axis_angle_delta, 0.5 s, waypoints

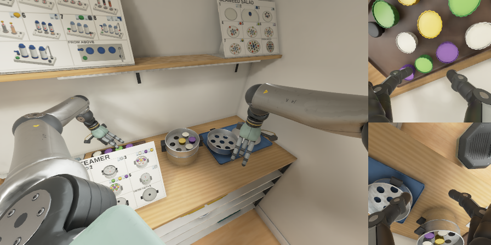R 625 61 239, 0 0 -100, -100 -2 0, 65, tips 0 -42 145, 23 102 129, 0 40 147, -23 102 129. L 308 786 101, 17 -14 -98, -28 94 -19, 58, tips 0 39 145, 23 -102 129, 0 -37 147, -23 -101 131. Base. Head 36 35. Camera 126 56 685, 66 47 -58, 58 -81 0

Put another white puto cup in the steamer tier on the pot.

right position: 0.0 0.0 0.0; gripper: 6.5; thumb: 0.0 0.0 0.0; index: 0.0 0.0 0.1; middle: 0.0 0.0 0.0; ring: 0.0 0.0 0.1
left position: -7.5 5.6 -2.3; rotation: 0.72 -0.67 0.19 1.2; gripper: 5.8; thumb: 0.0 0.0 0.0; index: 0.0 0.0 0.0; middle: 0.0 0.0 0.0; ring: 0.0 -0.2 -0.2
base: 0.0 0.0 0.0
head: -0.1 0.0
